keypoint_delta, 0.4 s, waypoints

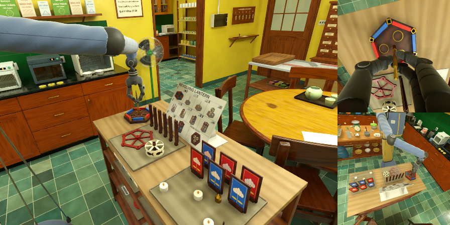R -251 539 1278, 1 100 -1, 94 -1 33, 0, tips 0 -11 176, 15 14 179, -15 3 175. Base. Camera 679, -2 45 89, 100 5 0

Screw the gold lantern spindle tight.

R501501499487500494514500503t500491500i500507499m500513502 B500501500
